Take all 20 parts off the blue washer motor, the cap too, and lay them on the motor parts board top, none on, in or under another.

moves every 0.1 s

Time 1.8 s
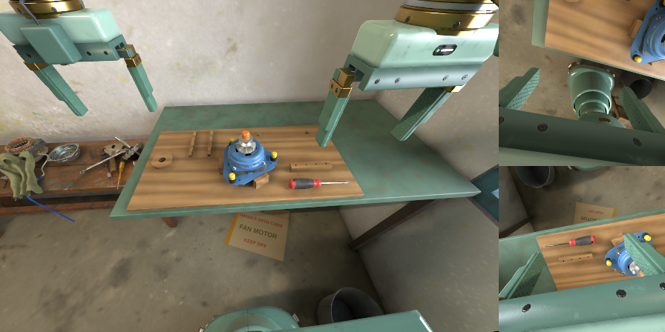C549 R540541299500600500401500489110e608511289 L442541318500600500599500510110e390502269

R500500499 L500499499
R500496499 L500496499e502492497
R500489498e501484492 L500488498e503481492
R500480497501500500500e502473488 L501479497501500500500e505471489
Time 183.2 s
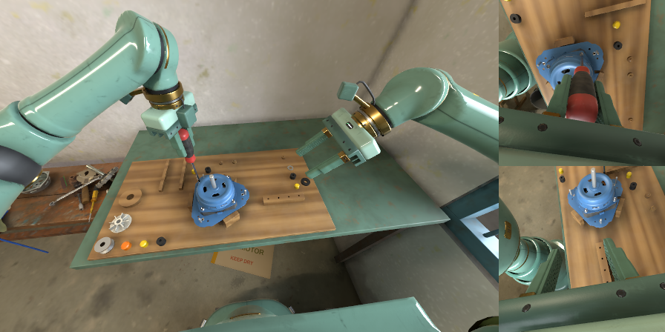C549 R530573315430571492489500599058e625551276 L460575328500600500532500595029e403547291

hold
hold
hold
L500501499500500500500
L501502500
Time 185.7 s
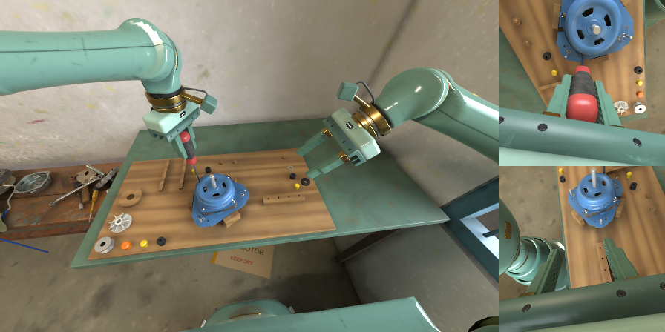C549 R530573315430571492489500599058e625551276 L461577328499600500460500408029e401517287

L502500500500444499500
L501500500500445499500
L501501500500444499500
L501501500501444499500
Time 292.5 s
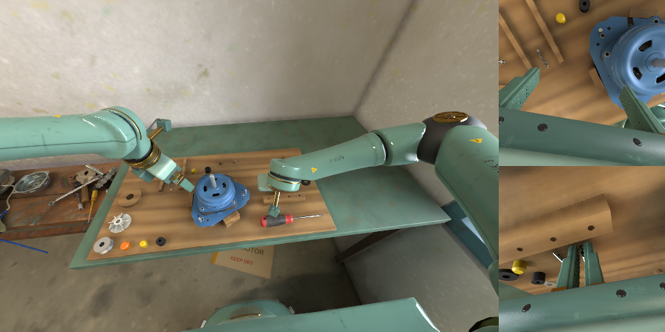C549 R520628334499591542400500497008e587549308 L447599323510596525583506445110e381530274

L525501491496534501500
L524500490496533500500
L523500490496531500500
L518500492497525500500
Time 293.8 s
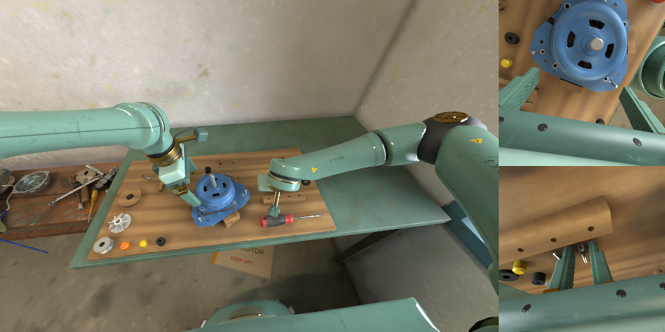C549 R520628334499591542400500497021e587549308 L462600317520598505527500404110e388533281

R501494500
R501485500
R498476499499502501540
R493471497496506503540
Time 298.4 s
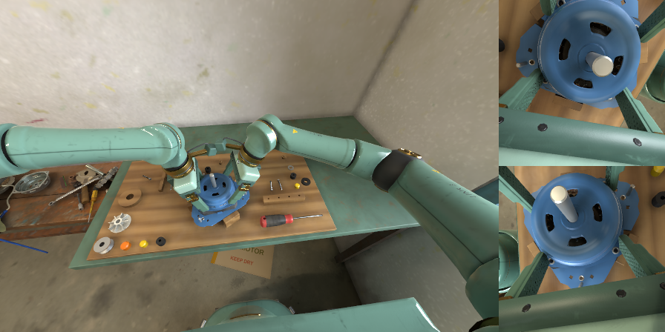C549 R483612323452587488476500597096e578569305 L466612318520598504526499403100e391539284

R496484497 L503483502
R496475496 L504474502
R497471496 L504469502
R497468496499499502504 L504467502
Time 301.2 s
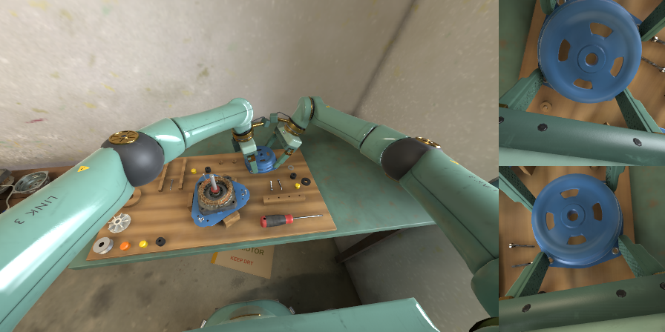C549 R521621364452587489476500597095e581563307 L503622358519598504525499403099e451553298

R495515495 L504513501
R496511495 L503508501
R496509496 L503506501
R496505497 L502503502
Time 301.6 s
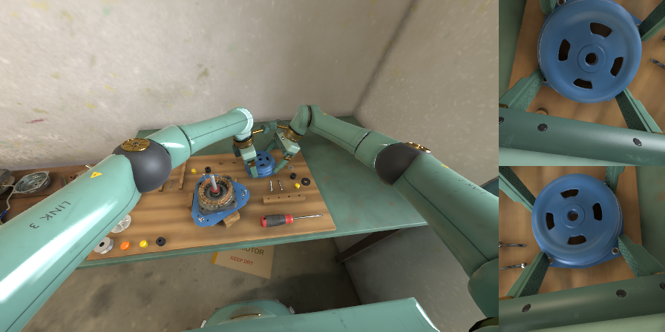C549 R521627364452587488476499597095e579566306 L503627358519598504525499403099e453555298

R496501496 L502500501501499499500
R496500496
hold
R496499496499499501515 L502499501501499499514
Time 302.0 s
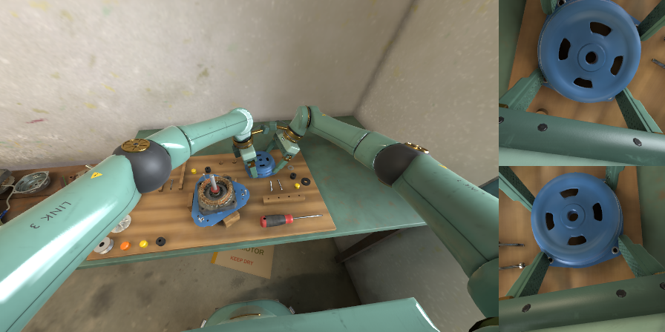C549 R521627364452587489476499597095e579566306 L503627359519598504525499403099e453556298

R496499496
hold
hold
R500498499 L500498500
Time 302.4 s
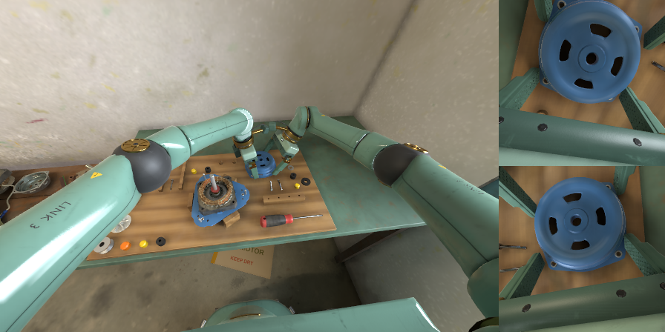C549 R520627363451586488475500597110e578566306 L504627359520598505526500403110e453556298

R502490500 L498489499
R505481500500500500494 L495477497500499500494
R506470498 L490464493499497501500
R507463494500501498500 L486455488499493501494
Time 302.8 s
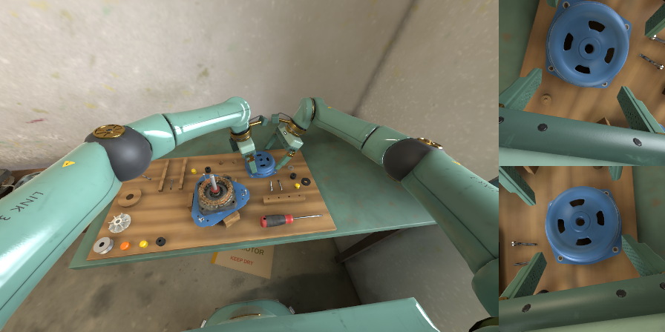C549 R522618363452587488475500597104e582563306 L501616357519598506529500404098e446550299

R505461485501502493494 L483453480498488502500e460461503
R503463475502503487500 L481454473497483503494
R501464470503504485494 L480456469496480504500
R501463468502504485500 L479458468495479504494
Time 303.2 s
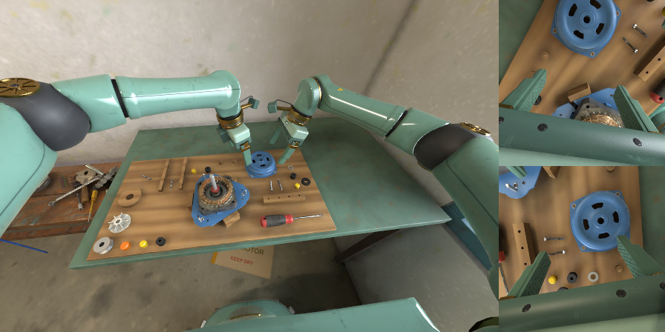C549 R523604355465593493480500598092e592553305 L494599348514599507549499413093e429532300

R501464468502504485494e506476501 L476465464495477504500
R500466470502504486500 L473473460495474505494
R500472476501503489494 L471482455494471505500
R501481483500502492500 L472492455494471505494e480467483
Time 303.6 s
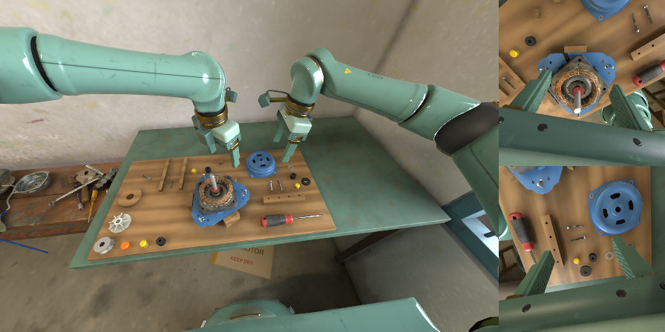C549 R523589343484599498486500599080e594543306 L481587330505600504581499441074e418517294

R500491492500501496494 L477498464495476505500
R500497497 L483499474496483504494
R500500499499500500494 L491500486497491502500
L497500495498497500494
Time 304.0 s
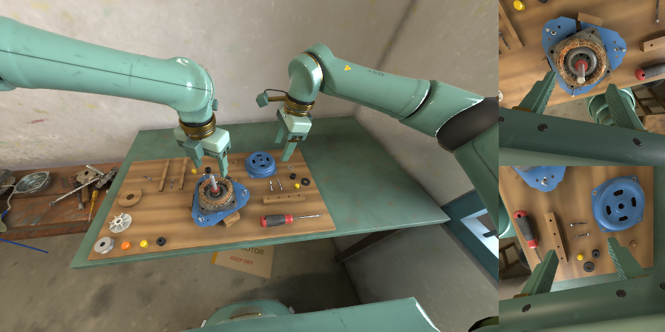C549 R523588341486599497487501599068e593542306 L475587321500600501591500459062e413509290

R500499500500500500494
L500499499500500500494
R500500499500500500494
R500500499 L500500500500500501494
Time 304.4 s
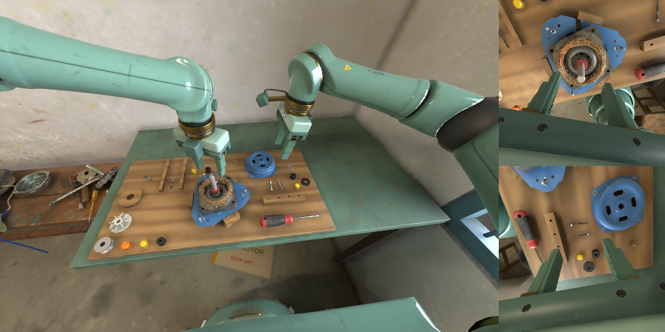C549 R523588341486599497487501599056e593541306 L475587321500600500591500460050e413509290

R500500500500500500494 L500500500
R500499500 L500500500500500500494
R500499499500500500494 L500499499
L500499499500500500493
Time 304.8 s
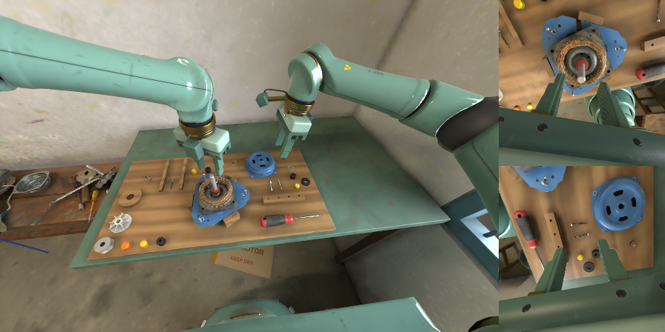C549 R523588341486599497487501599044e593541306 L475587321500600500591500460037e413509290

R500500499500500500494
R500500500
R500499500500500500494
hold
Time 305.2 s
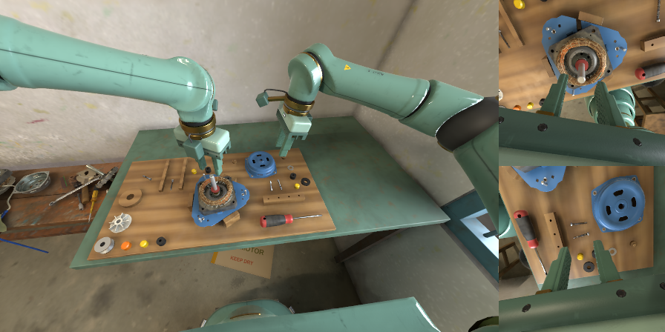C549 R523588341486599497487501599032e593541306 L475587321500600500591500460038e413509290

L500504499
L499513498500501500500
L499524498
L499534500
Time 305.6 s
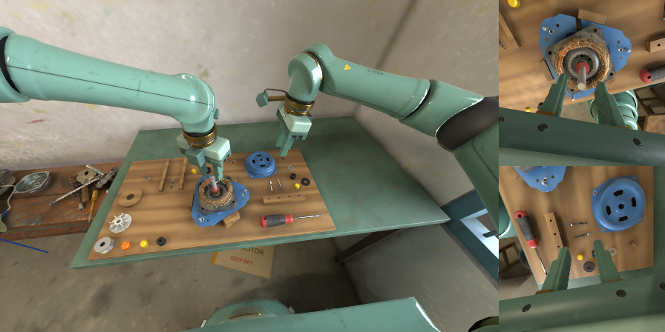C549 R523588341486599497487501599032e593541306 L475593320499600500591500459038e413512291

L500537500
L500532499
L500523499
L500515499
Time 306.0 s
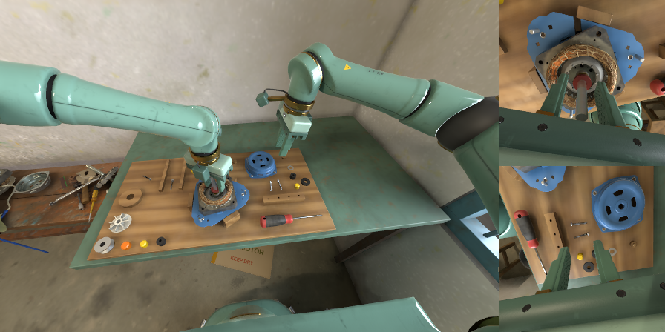C549 R523588341486599497487501599032e593541306 L475607321500600500591500459038e414521294

L500509499
hold
L500500500
hold
L500499500500500500462
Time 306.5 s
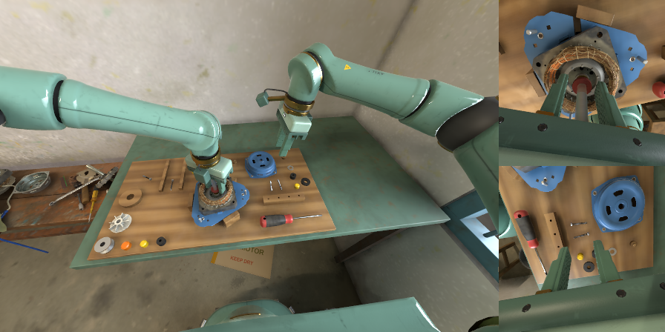C549 R523588341486599497487501599032e593541306 L475609321500600500591500459038e414522295

hold
hold
hold
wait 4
L500490499
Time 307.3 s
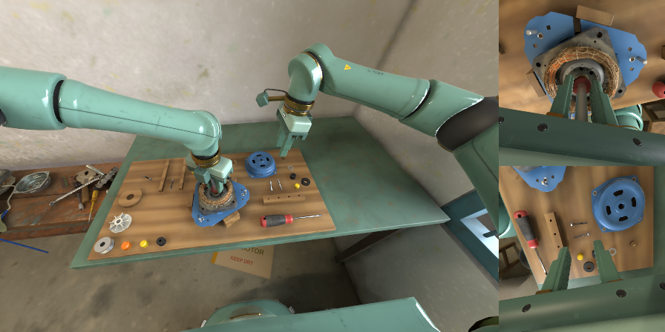C549 R523588341486599497487501599032e593541306 L475609321500600500591500459024e414522295

L500480499
L500473499
L500470499
L500469499
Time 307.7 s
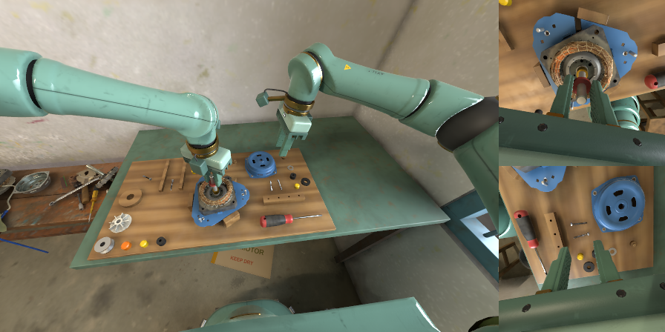C549 R523588341486599497487501599032e593541306 L475599320500600500591500459024e413516292

L500469499
L500467499
L498467497
L492476490500497500500
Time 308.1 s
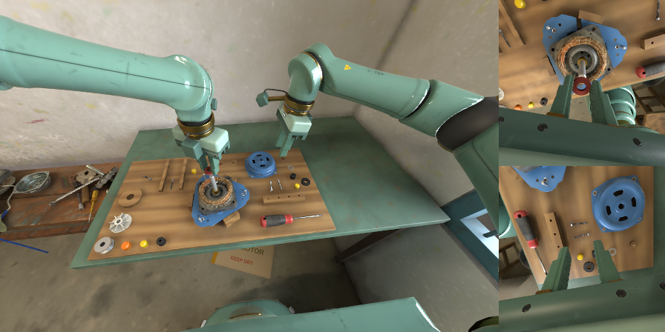C549 R523588341486599497487501599032e593541306 L474585320500600500591500459024e412508289

L485488481500495500500
L478500471499492500500
R498500499 L472509464499490500500
R491500495501500499500 L473522465499491500500
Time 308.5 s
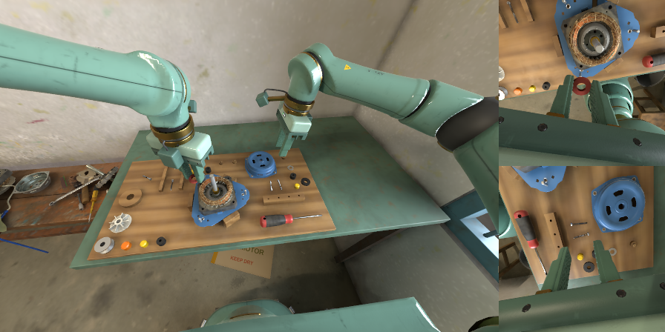C549 R523588341486599497487501599032e593541306 L465584309500600500595500469024e402504282

R481499491501500498500 L476534469500492500500
R468499486500501497500 L480542473500493500500
R459500483500501496500 L482544476500494500500
R454500480501501496500 L482545477499494500500
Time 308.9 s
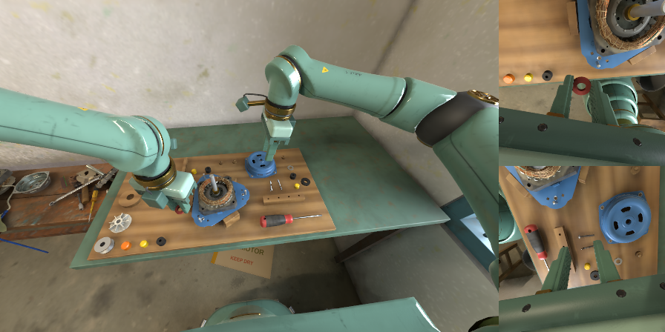C549 R510588336490599498488501599032e583541310 L456600297500600500598500479024e394512280

R453499479501501496500e477498506 L483545478500494500500e484536501
R452499479501501497500e454500508 L487547484500495500500e485543503
R452499480500501496500e450501505 L492545490e489547503
R452500480500501496500 L496536495e494538502
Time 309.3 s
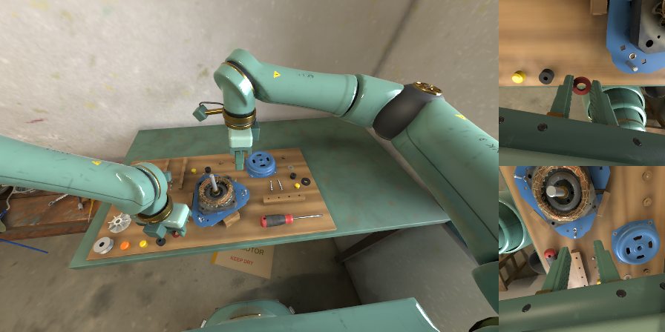C549 R490587327496600499489501599032e563539313 L451620290500600499599500486024e388528281

R457500481501501496500 L499525498
R466499484 L500516499
R477499489501501499500 L500510500
R488500495 L501505500
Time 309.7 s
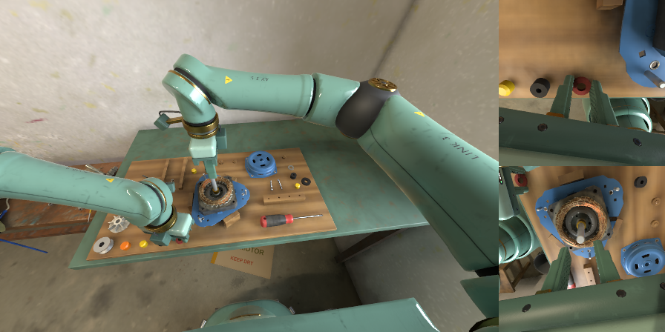C549 R475587321500600500491500600032e547538312 L450628290500600499599500486024e388536281

R496500498500500500500
hold
R501499500
R501501500 L500500499500499500515
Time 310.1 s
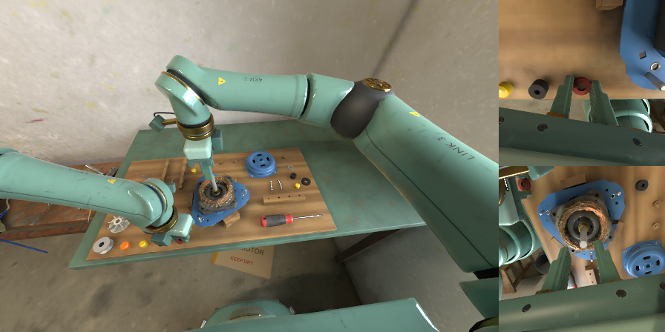C549 R473587320500600500491500600032e545538312 L451628290500600500599500486024e388536282

R501509500
R501519500 L500498500
R500532501 L500490500
R500541500 L499479501500501500492
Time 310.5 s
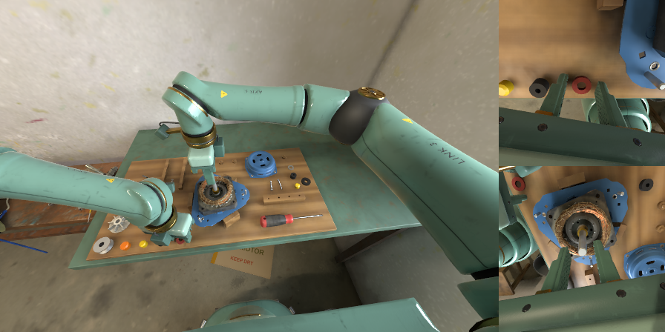C549 R474595321500600500491500600032e546542312 L451627290500600500599500487039e388535281

R500539499 L494469503
R500530500 L487462506
R500521499 L478460511
R500514499e501513498 L471461515500501500500
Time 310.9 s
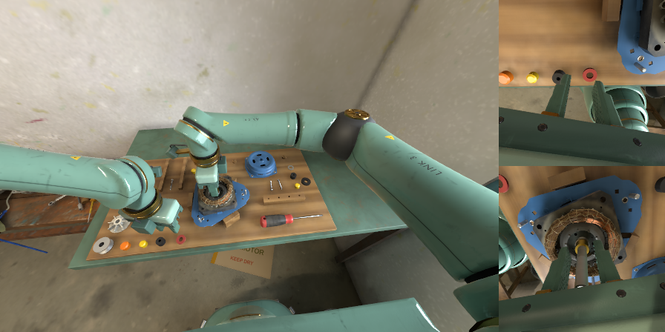C549 R474609321500600500491500600032e546551311 L445612293500600500599500486031e382525274

L468461517
R500501500500500500468 L468462517
R500499500 L468462517500501501500
L469464516
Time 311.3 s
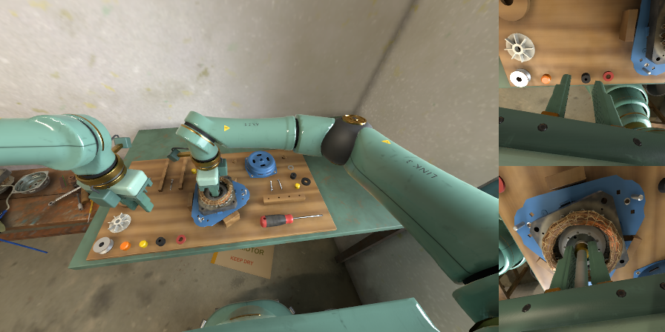C549 R474611321500600500491500600018e546553311 L433597299500600500599500485031e374519260

L476471512
L484480509499501500500
L492490505
L497497501500500501500
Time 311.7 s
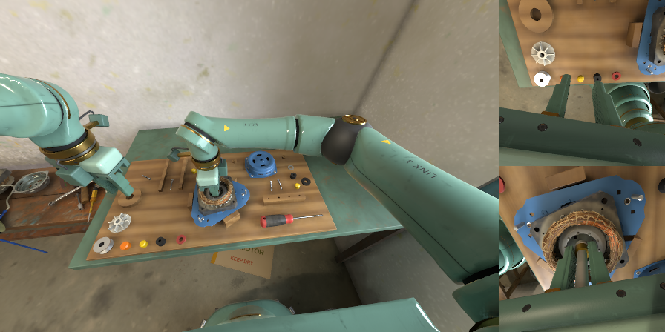C549 R474611321500600500491500600018e546553311 L424586304501600500599499483031e372517255

hold
hold
R501490500
R501480499
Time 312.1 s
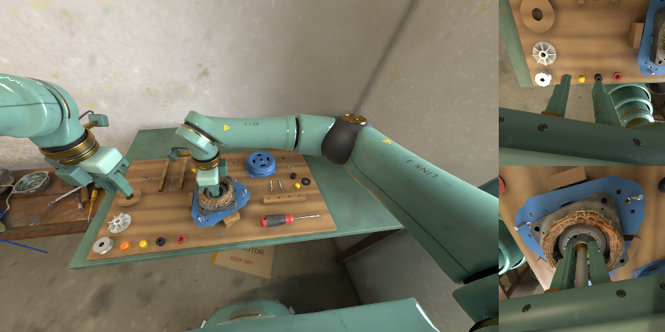C549 R474610321500600500491500600018e546552311 L424586304500600500599500484031e372517255

R500473499
R500471499
R500469499
R501468499
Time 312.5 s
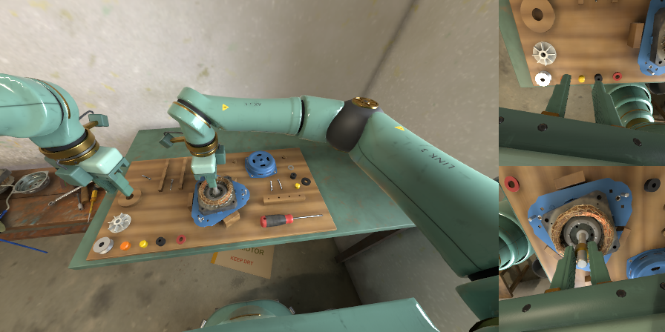C549 R474597321500600500491500600018e546544312 L424586304500600500599500484031e372517255

R501467500500499500500
R501467500
R504470501
R510476503
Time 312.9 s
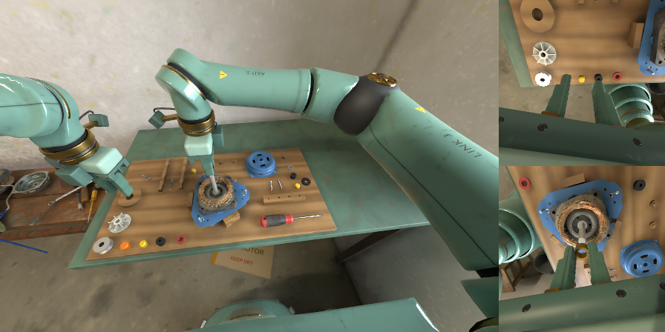C549 R474584321500600500490500599018e547535312 L424587304500600500599500484031e372517255

R523487510e522495502
R535497515e532501503
R543505519e538504503
R546511520e541506501
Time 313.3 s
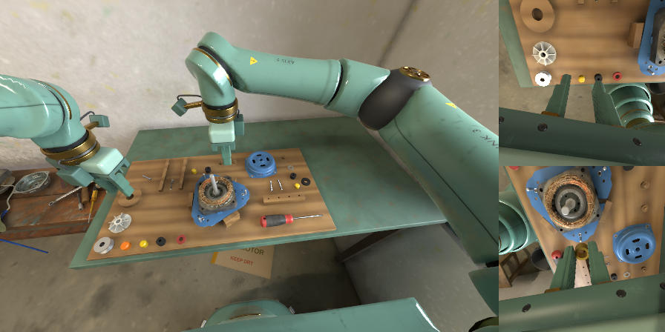C549 R485581326500600500490500599018e559534313 L424587304500600500599500484031e372517255

R546516521e542509498
R545520520e539511496 L500499500
R544522519
R543523519
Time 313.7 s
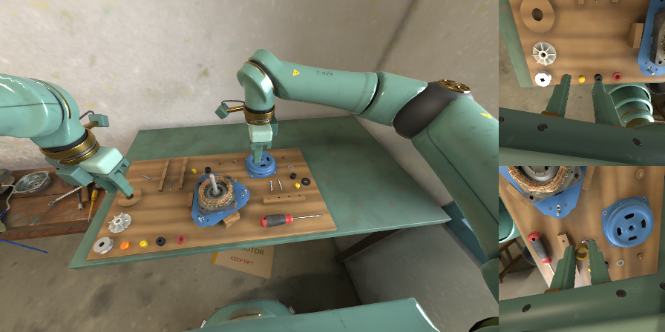C549 R505589335500600500490500599018e576539312 L424587304500600500599500484031e372517255

R544523520
R544523520 L502499500
R543522519500499500500 L510499502
R544523519 L520500506
